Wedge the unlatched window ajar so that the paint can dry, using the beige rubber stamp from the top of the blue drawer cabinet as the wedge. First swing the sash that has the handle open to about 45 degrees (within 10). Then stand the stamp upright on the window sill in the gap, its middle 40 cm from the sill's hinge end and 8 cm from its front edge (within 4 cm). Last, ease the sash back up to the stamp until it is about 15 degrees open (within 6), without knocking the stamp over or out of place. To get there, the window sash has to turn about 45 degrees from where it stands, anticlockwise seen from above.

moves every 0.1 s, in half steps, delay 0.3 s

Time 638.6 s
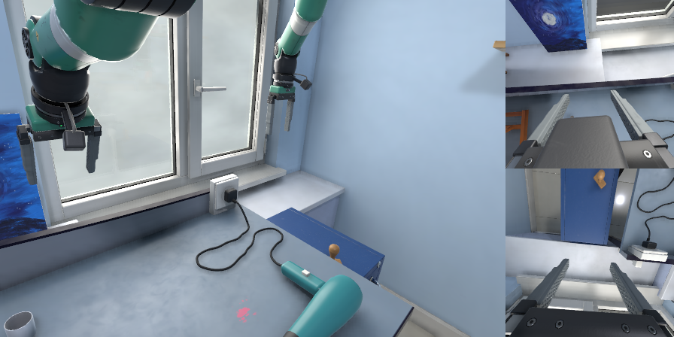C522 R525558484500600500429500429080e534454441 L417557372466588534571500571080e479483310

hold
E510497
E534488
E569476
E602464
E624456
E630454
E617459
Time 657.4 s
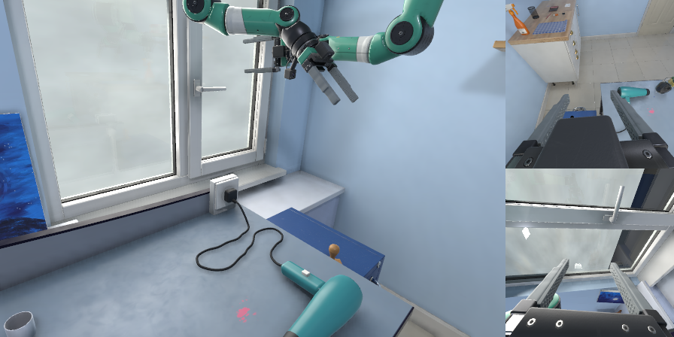C522 R493502505408516537512598488080e591482438 L556520420555564447431500428080e464472470

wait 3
L500502500
L500504500
R500498500e502508499 L500508500e500508500
Re502514499 L500512500e500514500
Re501520497 L500516500e500520500
Re501522497 L500520500e500522500
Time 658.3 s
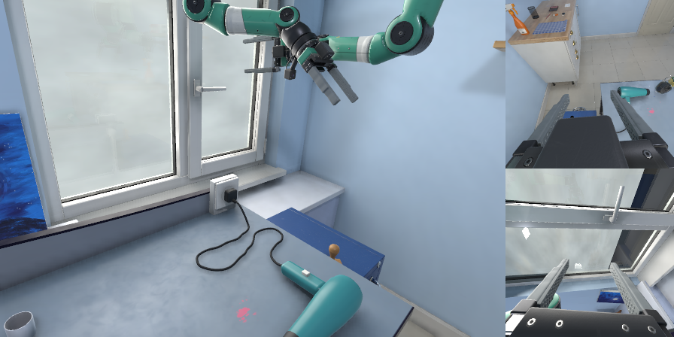C522 R493502505408516537512598488080e591482438 L556521420555564447431500428080e464472470

Re501526497 L500524500e500526500
Re502530499 L500528500e500530500
Re502534499 L500534500e500534500
Re502538499 L500536500e500538500
Re500540500 L500540500e500540500
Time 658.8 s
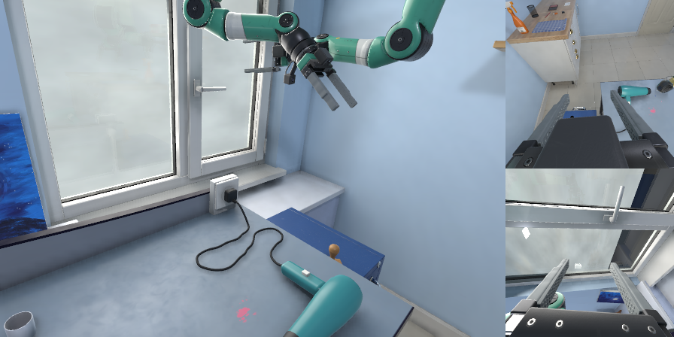C522 R493502505408516537512598488080e591485438 L556524420555564447431500428080e464475470

Re500544500 L500544500e500544500
Re498548501 L500548500e500548500
Re497550503 L500550500e500552500
Re495554504 L500554500e500554500
Re494556507 L500556500e500556500
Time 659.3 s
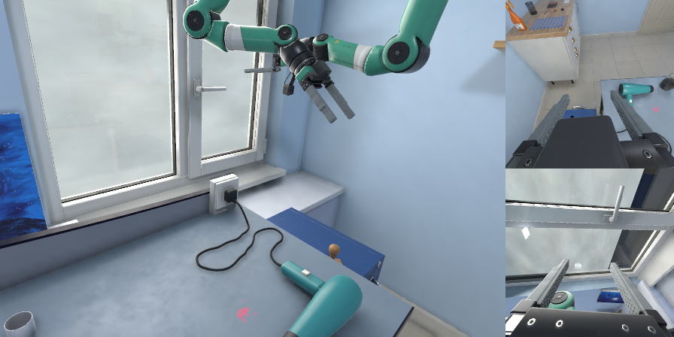C522 R493502505408516537512598488080e591492437 L556532420555564447431500428080e464482470

Re492556508 L500558500e500558500
R500498500e491556510 L500560500e500558500
Re490556511 L500562500e500558500
Re488556512 L500564500e500558500
Re487556515 L500566500e500560500
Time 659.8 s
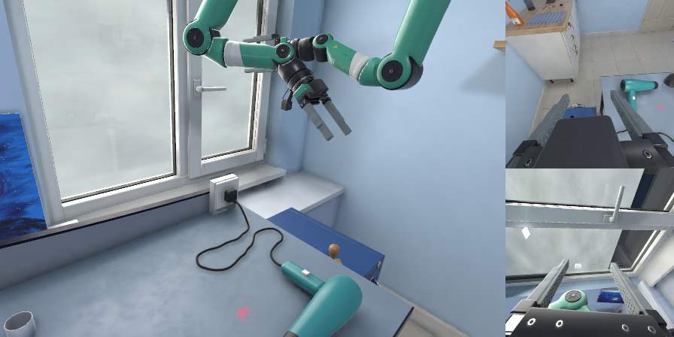C522 R493502505408516537513598488080e591502438 L556542420555564447431500428080e464492470

Re485556515 L500566500e500560500
Re484556518 L500566500e500560500
Re482554519 L500562500e500560500
Re481554521 L500560500e500560500
Re479552522 L500560500e500560500
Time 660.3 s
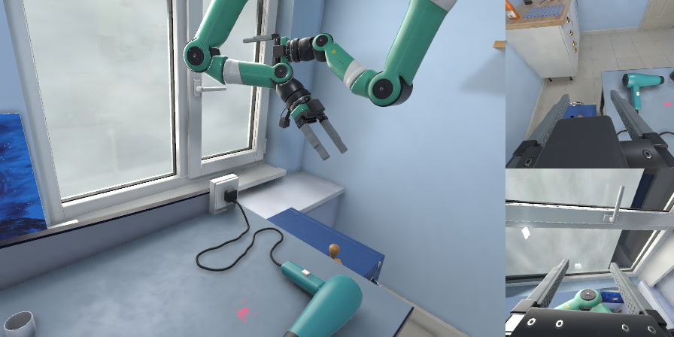C522 R493501505408516537512598488080e588513440 L556554420555564447431500428080e464503470

Re478552525 L500560500e500560500
Re476550526 L500560500e500560500
Re475550526 L500560500e500560500
Re473548529 L500558500e500560500
Re473546529 L500558500e500560500
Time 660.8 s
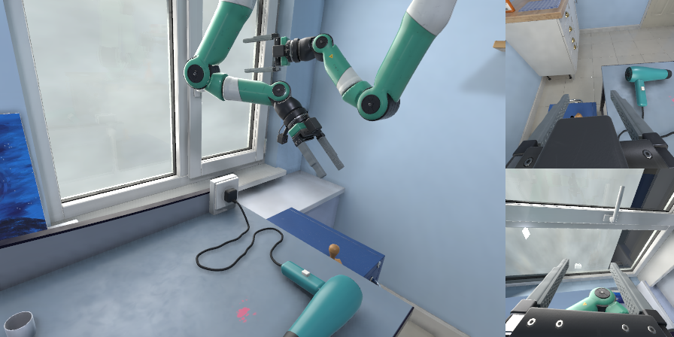C522 R493501505408516537512598488080e585523444 L556566420555564447431500428080e464515470

Re472544530 L500558500e500558500
Re472542532 L500558500e500558500
Re471540533 L500556500e500558500
R500502500e471540533 L500554500e499558498
Re469538533 L500550500e497558499
